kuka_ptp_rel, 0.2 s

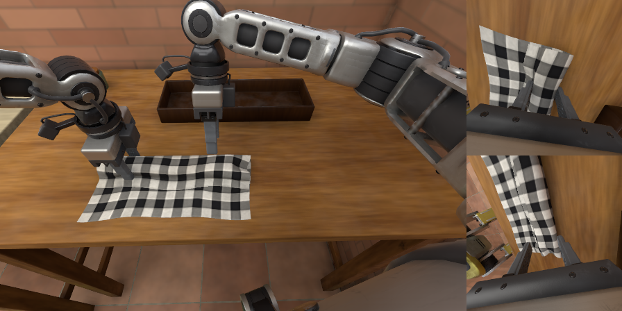R joints 77 27 -74 91 94 -102 -8, 422 -87 87, -25 9 -96, 91 -31 -27, 51. L joints 107 22 -125 95 -77 59 -43, 462 94 29, 5 -2 -100, 95 -32 5, 44. Torso joints 347. Base. Head -19 50. Camera 113 -25 415, 60 -21 -77, -32 -95 0

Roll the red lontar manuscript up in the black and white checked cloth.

R: PTP_REL {A1 0.38, A2 -0.78, A3 -0.68, A4 -4.33, A5 4.55, A6 -0.71, A7 -2.53}
L: PTP_REL {A1 1.80, A2 3.59, A3 -1.15, A4 8.56, A5 -11.48, A6 -5.59, A7 9.77}
L: GRIP(34.0)
